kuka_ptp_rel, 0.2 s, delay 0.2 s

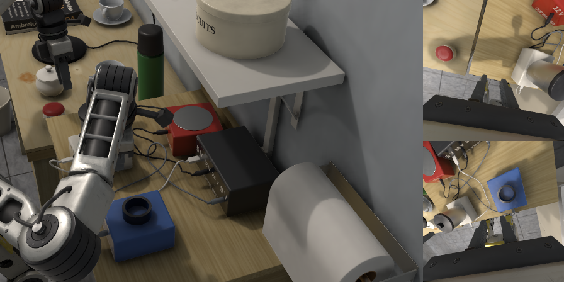R joints 121 66 -93 126 -59 89 -108, 321 -194 214, 4 25 -97, -15 -96 -25, 29. L joints 139 65 -124 139 -69 73 -107, 294 193 139, 7 -18 -98, 11 -98 19, 29. Torso joints 430. Camera 130 -1008 954, 33 69 -64, 92 -38 6

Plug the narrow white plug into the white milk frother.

L: PTP_REL {A1 0.27, A2 3.34, A3 0.88, A4 -4.17, A5 1.04, A6 3.88, A7 -5.41}
